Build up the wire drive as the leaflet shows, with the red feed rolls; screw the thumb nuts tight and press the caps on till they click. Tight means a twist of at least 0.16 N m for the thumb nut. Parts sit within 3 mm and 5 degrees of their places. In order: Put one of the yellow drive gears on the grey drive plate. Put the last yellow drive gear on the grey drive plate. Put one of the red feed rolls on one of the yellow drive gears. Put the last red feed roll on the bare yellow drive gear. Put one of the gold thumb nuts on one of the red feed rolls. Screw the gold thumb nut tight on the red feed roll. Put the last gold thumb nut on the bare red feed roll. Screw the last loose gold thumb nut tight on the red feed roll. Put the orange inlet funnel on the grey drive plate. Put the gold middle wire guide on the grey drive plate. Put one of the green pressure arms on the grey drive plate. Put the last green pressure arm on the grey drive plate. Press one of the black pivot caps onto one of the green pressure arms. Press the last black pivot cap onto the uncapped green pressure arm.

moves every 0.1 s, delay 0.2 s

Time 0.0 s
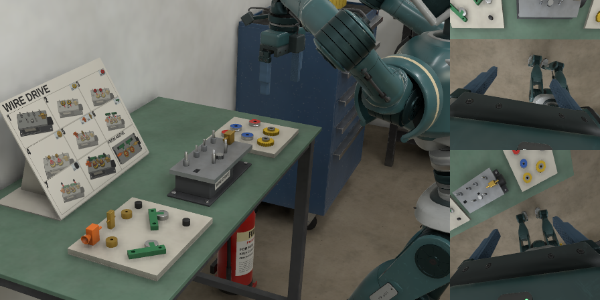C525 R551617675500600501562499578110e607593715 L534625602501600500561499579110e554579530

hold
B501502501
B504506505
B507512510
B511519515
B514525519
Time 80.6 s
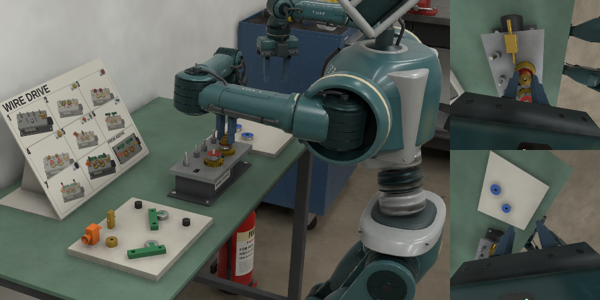C525 R541659710501600500597500525045e613617729 L506680651500600499568500427025e488621578

L500500500500554500500
L500500500500553500500
L500500500500553500500
L500500500500554501500
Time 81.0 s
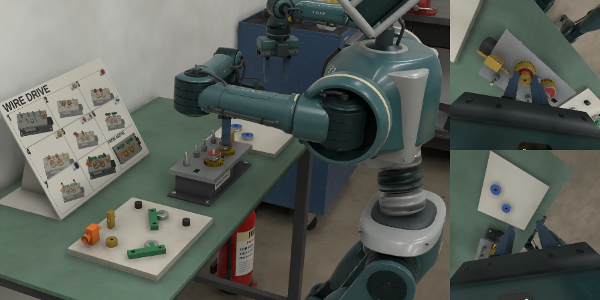C525 R541659710501600500597500525045e613617729 L506680651499600500494500400025e488622578

L500500500500553501500
L500500500500553500500
L500500500500554500500
L500500500500554500500
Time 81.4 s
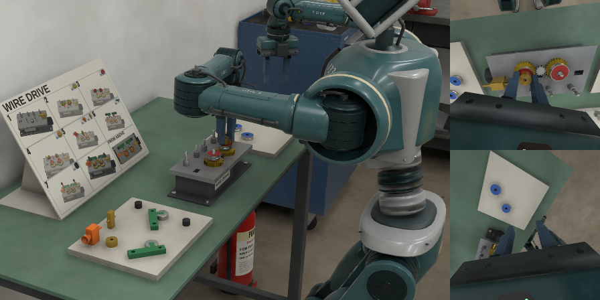C525 R541659710501600500597500525045e613617729 L505680651499600501425499434025e488623578

L500500500500554500500
L500500500500553500500
L500500500500553500500
L501500500500554500500
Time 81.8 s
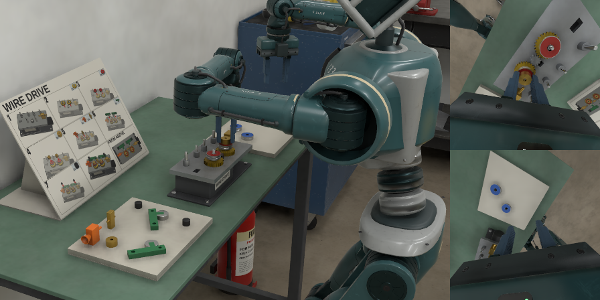C525 R541659710501600500597500525045e613617729 L505680651500600501400499510025e488623578

L501500500500554500500
L501500500500553500500
L501500500500553500500
L501500500500554500500
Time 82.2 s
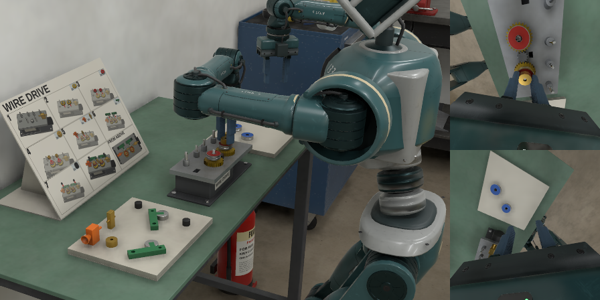C525 R541660710501600500597499525045e613617729 L505680652501600501438499579025e488623578

L501500500500554500500
L501500500500553500500
L501500500500553500500
L501500500500554500500
